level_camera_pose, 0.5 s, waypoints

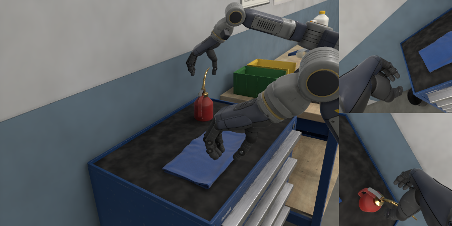R 110 313 1057, 3 99 14, -98 0 22, 65, tips 15 7 124, 21 87 125, 4 87 125, -12 87 122, -28 89 109. L 103 321 498, -15 99 9, 85 17 -49, 20, tips 15 -29 124, 21 -64 125, 4 -64 125, -13 -65 122, -28 -66 109. Camera 515, -3 41 91, 100 6 0
R528578514503599514402500522065t500500500i500500500m500500500r500500500l500500500 L526580375485599509585517451020t500500500i500500500m500500500r500500500l500500500

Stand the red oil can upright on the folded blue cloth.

R528601515505599513405500532065 Lr500501500
